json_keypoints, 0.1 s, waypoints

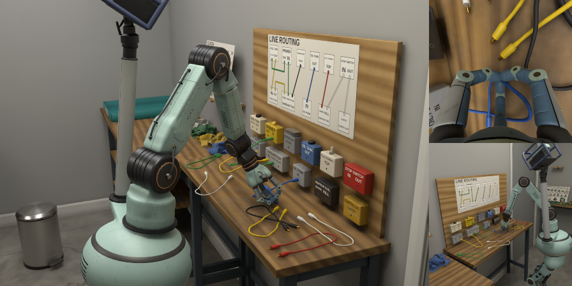R 433 109 15, 43 -30 -85, -70 48 -53, 0, tips 0 -6 135, 8 3 133, -8 4 133. Base. Camera -280 -1251 714, 32 90 -29, 94 -35 -2
{"arm": {"points": [380.9, 145.0, 116.7, 439.7, 104.1, 19.9, 425.7, 113.8, 9.3], "thumb": [0.0, -6.0, 134.6], "index": [8.1, 3.5, 133.4], "middle": [-8.2, 4.2, 133.1]}, "base": [0.0, 0.0, 0.000]}

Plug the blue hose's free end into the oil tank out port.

{"arm": {"points": [374.7, 161.1, 109.0, 439.2, 120.8, 15.6, 425.2, 129.6, 4.3], "thumb": [0.0, 2.9, 127.5], "index": [-3.9, -2.0, 125.3], "middle": [2.7, -2.3, 125.5]}, "base": [-0.4, -0.3, 0.000]}
